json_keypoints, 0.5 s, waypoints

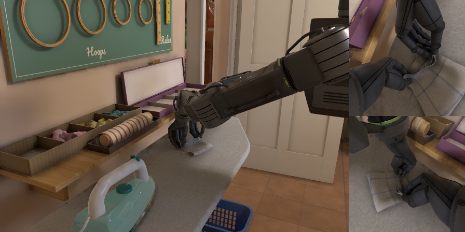R 523 -135 914, -36 27 -89, 90 36 -25, 0, tips 14 38 102, 16 50 105, 3 49 105, -10 44 102, -24 45 92. L 564 -59 896, -21 18 -96, -81 52 27, 0, tips 14 -38 102, 18 -48 106, 4 -46 104, -11 -42 102, -23 -44 92. Base. Camera 37 911 1366, 48 -82 -30, -87 -50 0
{"right": {"points": [566.8, -167.5, 1021.5, 514.4, -138.8, 917.0, 532.4, -131.5, 911.9], "thumb": [13.6, 37.6, 102.0], "index": [16.4, 49.7, 105.3], "middle": [2.9, 49.3, 104.7], "ring": [-10.4, 43.8, 102.3], "little": [-23.6, 45.4, 91.9]}, "left": {"points": [589.4, -80.2, 1011.3, 556.3, -53.5, 898.6, 572.4, -64.0, 893.2], "thumb": [14.3, -38.2, 102.3], "index": [18.4, -48.5, 105.5], "middle": [3.8, -46.0, 104.4], "ring": [-10.7, -42.0, 102.5], "little": [-22.8, -43.6, 91.7]}, "base": [0.0, 0.0, 0.000]}

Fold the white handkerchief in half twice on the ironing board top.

{"right": {"points": [571.2, -160.7, 1019.3, 518.3, -132.5, 914.9, 536.2, -125.1, 909.8], "thumb": [14.6, 50.7, 95.9], "index": [16.7, 38.6, 101.0], "middle": [3.6, 45.1, 102.7], "ring": [-10.4, 43.7, 102.3], "little": [-23.5, 45.4, 91.9]}, "left": {"points": [587.0, -71.8, 1010.1, 553.9, -45.1, 897.5, 570.0, -55.5, 892.0], "thumb": [14.9, -52.6, 95.3], "index": [17.0, -35.6, 100.5], "middle": [3.4, -42.2, 102.8], "little": [-23.6, -43.7, 91.7]}}
